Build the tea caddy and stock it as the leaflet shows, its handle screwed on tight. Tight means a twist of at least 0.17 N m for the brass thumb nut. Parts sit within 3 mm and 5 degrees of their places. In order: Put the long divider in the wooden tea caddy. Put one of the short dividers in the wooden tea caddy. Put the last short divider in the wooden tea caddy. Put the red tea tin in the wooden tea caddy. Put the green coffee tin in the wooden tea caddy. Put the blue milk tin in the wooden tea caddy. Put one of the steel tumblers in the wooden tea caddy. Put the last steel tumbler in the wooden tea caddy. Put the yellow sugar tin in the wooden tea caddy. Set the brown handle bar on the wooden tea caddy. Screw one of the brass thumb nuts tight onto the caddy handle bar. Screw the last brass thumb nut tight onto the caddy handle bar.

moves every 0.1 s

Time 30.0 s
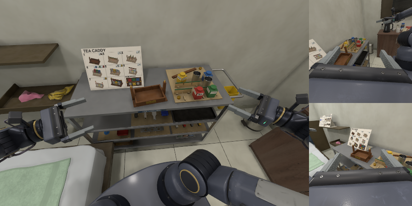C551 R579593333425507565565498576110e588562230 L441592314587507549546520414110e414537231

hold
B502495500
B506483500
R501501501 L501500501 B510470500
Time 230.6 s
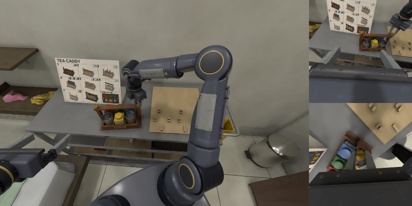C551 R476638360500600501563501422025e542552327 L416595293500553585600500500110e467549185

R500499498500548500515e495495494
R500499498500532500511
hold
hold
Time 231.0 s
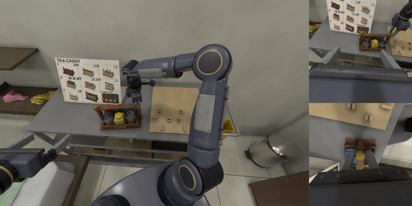C551 R476638359500600501521501402040e540551325 L416595293500553585600500500110e467549185

R500499499500496500500
R500499499500478500500
R500499499500459500500
R501500500500450500500
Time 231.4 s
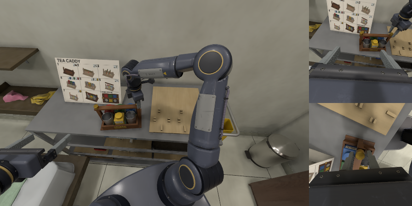C551 R476638359500600501549501413036e541552326 L416595293500553585600500500110e467549185

R501500500500448500500
R501499499500447500500
R500499499500447500500
R500500499500447500500
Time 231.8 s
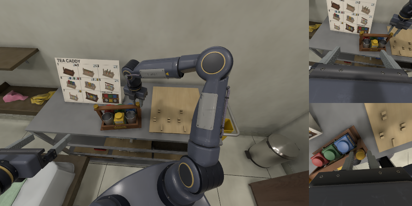C551 R476638359500600500593500463036e544555330 L416595293500553585600500500110e467549185

R500500499501447500500
R501499499500448500500
R501499499500447500500e508513511
R500500500500448500500
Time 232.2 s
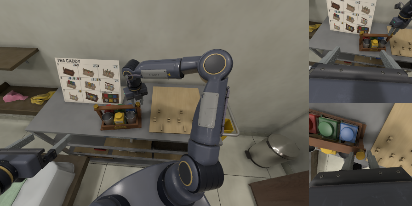C551 R476638359500600500592500539036e547560334 L416595293500553585600500500110e467549185

R500500499500447500500
R500499499501448500500
R501499499501448500500
R500499499500448500500
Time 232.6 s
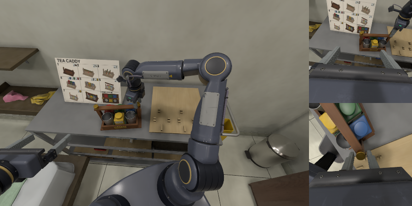C551 R476638359500600501530499596036e550564337 L416595293500553585600500500110e467549185

R500500499500447500500
R500500499500448500500
R501500499500447500500e504516509
R500499499500447500500
